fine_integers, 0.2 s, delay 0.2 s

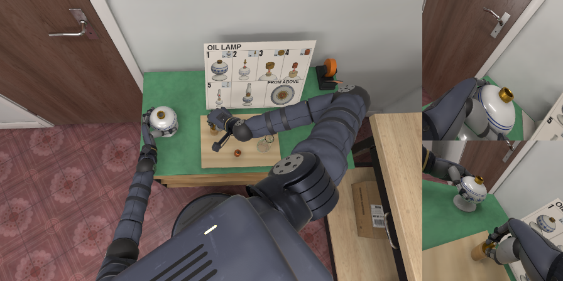R 401 -281 809, 11 0 -99, 99 6 11, 6, tips 15 36 125, 24 55 126, 6 57 126, -10 40 66, -22 39 59. L 555 -131 806, 21 -94 -26, -98 -21 0, 96, tips 16 20 118, 21 -109 122, 4 -111 122, -12 -106 122, -28 -103 103. Base. Camera 132 -56 1753, 23 -18 -96, -61 -79 0
40099,-28077,80884,20995,22296,1144,565,1493,3555,12491,2405,5528,12608,618,5713,12553,-989,3994,6569,-2161,3890,5939,55541,-13067,80625,15791,-12706,12062,9600,1574,1970,11795,2112,-10893,12237,402,-11059,12236,-1240,-10638,12160,-2788,-10342,10276,0,0,0

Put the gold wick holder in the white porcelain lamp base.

40222,-28191,84146,20999,22298,1141,0,1678,5199,11890,2193,4694,12260,620,5023,12220,-989,3994,6270,-2061,3990,5739,55662,-13119,80643,15786,-12695,12082,9600,1543,1872,11873,2108,-10479,12374,405,-10949,12292,-1244,-10563,12146,-2799,-10410,10216,0,0,3
